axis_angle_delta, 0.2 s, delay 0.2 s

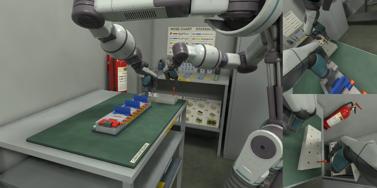R 613 -144 133, -1 -43 -90, 100 -3 0, 9, tips 22 37 153, 24 79 155, 9 55 93. L 602 65 98, 0 0 -100, -15 99 0, 8, tips 22 -39 153, 23 -80 155, 9 -55 82. Base. Camera -385 861 424, 78 -58 -25, -59 -80 2

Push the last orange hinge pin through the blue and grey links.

right position: 0.0 -0.2 -0.3; rotation: -0.34 0.62 0.70 0.5; gripper: 0.9; thumb: 0.0 0.0 0.0; index: 0.0 0.0 0.0; middle: 0.0 0.0 0.0
left position: 0.0 0.0 0.1; rotation: 0.04 -0.98 0.18 0.1; gripper: 0.0; thumb: 0.0 -0.4 -0.1; index: 0.1 0.5 -0.1; middle: 0.0 0.1 0.1
base: 0.0 0.0 0.0
